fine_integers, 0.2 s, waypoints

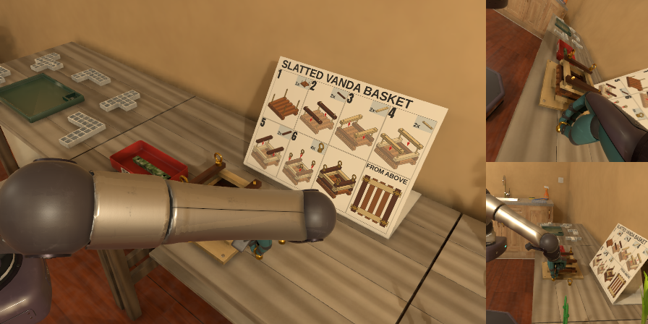R 515 -205 50, 1 7 -100, 15 99 7, 0, tips 15 41 123, 23 52 125, 6 51 125, -10 40 59, -21 41 54. Base. Camera 189 -617 672, 46 65 -61, 81 -58 -1
51496,-20489,5014,2380,31228,1061,0,1519,4108,12349,2291,5198,12527,604,5089,12506,-980,4037,5898,-2147,4051,5370,0,0,0

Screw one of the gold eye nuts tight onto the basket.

51402,-20452,5337,2383,31244,1073,0,1643,5562,11769,2162,4451,12193,536,4291,12088,-985,4111,5737,-2147,4151,5170,3,16,1
